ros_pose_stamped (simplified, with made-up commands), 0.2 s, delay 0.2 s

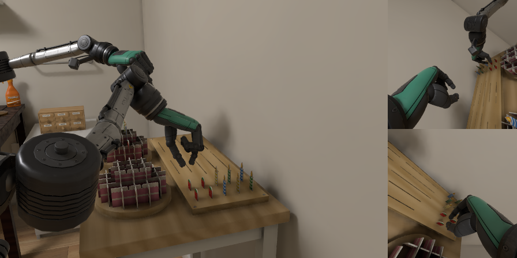R 595 6 72, 8 -15 -99, 99 -5 9, 1, tips 15 34 124, 16 56 125, 6 43 74, -10 41 66, -21 39 59. L 549 248 215, 55 -22 -81, -44 75 -50, 4, tips 15 -33 124, 16 -61 126, 6 -44 74, -10 -41 66, -21 -39 59. Base. Camera 399 -671 355, 29 92 -28, 95 -30 -1
right_pose: {position: {x: 0.5955, y: 0.0056, z: 0.0717}, orientation: {x: 0.726, y: 0.683, z: -0.022, w: 0.081}}
right_gripper: {position: 0.0006}
right_thumb: {thumb_x: 0.0154, thumb_y: 0.0341, thumb_z: 0.1240}
right_index: {index_x: 0.0162, index_y: 0.0562, index_z: 0.1249}
right_middle: {middle_x: 0.0064, middle_y: 0.0433, middle_z: 0.0736}
right_ring: {ring_x: -0.0100, ring_y: 0.0408, ring_z: 0.0655}
right_little: {little_x: -0.0211, little_y: 0.0392, little_z: 0.0593}
left_pose: {position: {x: 0.5492, y: 0.2476, z: 0.2150}, orientation: {x: -0.293, y: 0.904, z: -0.199, w: 0.238}}
left_gripper: {position: 0.0044}
left_thumb: {thumb_x: 0.0150, thumb_y: -0.0330, thumb_z: 0.1244}
left_index: {index_x: 0.0157, index_y: -0.0610, index_z: 0.1255}
left_middle: {middle_x: 0.0061, middle_y: -0.0438, middle_z: 0.0738}
left_ring: {ring_x: -0.0101, ring_y: -0.0407, ring_z: 0.0655}
left_little: {little_x: -0.0212, little_y: -0.0388, little_z: 0.0592}
base: {forward: 0.0000, left: 0.0000, turn_left: 0.000}

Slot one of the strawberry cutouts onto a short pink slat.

right_pose: {position: {x: 0.5970, y: 0.0055, z: 0.0642}, orientation: {x: 0.726, y: 0.683, z: -0.019, w: 0.080}}
right_gripper: {position: 0.0010}
right_thumb: {thumb_x: 0.0153, thumb_y: 0.0347, thumb_z: 0.1241}
right_index: {index_x: 0.0161, index_y: 0.0589, index_z: 0.1250}
right_middle: {middle_x: 0.0066, middle_y: 0.0435, middle_z: 0.0746}
right_ring: {ring_x: -0.0100, ring_y: 0.0398, ring_z: 0.0665}
right_little: {little_x: -0.0212, little_y: 0.0388, little_z: 0.0596}
left_pose: {position: {x: 0.5517, y: 0.2547, z: 0.2175}, orientation: {x: -0.301, y: 0.899, z: -0.201, w: 0.246}}
left_gripper: {position: 0.0046}
left_thumb: {thumb_x: 0.0151, thumb_y: -0.0327, thumb_z: 0.1244}
left_index: {index_x: 0.0155, index_y: -0.0610, index_z: 0.1255}
left_middle: {middle_x: 0.0059, middle_y: -0.0438, middle_z: 0.0737}
left_ring: {ring_x: -0.0101, ring_y: -0.0399, ring_z: 0.0663}
left_little: {little_x: -0.0209, little_y: -0.0389, little_z: 0.0593}
base: {forward: 0.0000, left: -0.0002, turn_left: 0.001}
